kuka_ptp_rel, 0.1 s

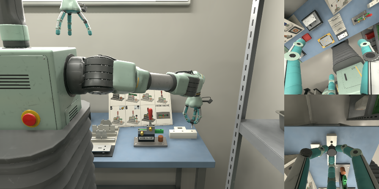R joints 66 60 -66 45 111 -101 -136, 492 -634 106, 0 0 -100, -87 50 0, 23, tips 0 -19 146, 17 10 147, -17 10 146. L joints 141 1 -108 57 -88 133 -84, 453 -11 584, 0 0 -100, 0 -100 0, 142, tips 0 82 147, 71 -41 147, -71 -41 147. Torso joints 475. Base. Camera -512 -348 554, 96 0 -28, 0 -100 0

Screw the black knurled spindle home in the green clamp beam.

R: PTP_REL {A1 -0.71, A2 2.08, A3 0.01, A4 6.25, A5 0.86, A6 -0.84, A7 0.57}
R: GRIP(8.0)
L: PTP_REL {A1 0.02, A2 0.04, A3 0.04, A4 0.08, A5 0.01, A6 -0.03, A7 0.07}
